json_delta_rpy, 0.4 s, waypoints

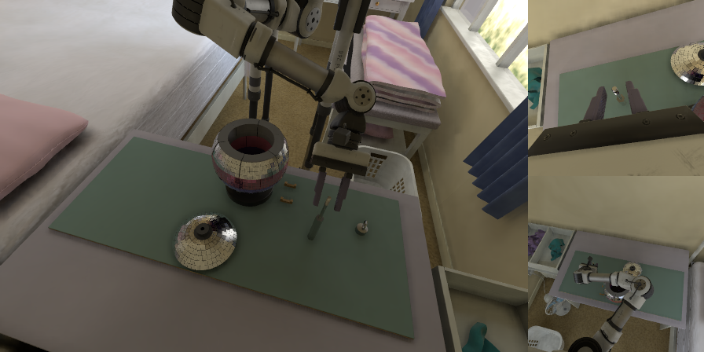R 740 181 173, 71 0 -70, 0 -100 1, 35. Base. Camera 1069 97 604, -64 -12 -76, -26 96 7

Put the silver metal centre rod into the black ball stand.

{"arm": {"position": {"x": 1.2, "y": -0.2, "z": -0.8}, "rotation": {"roll": 0.5, "pitch": 12.3, "yaw": 0.0}, "grip": 0.41}, "base": {"forward": 0.0, "left": -0.1, "turn_left": 0.0}}
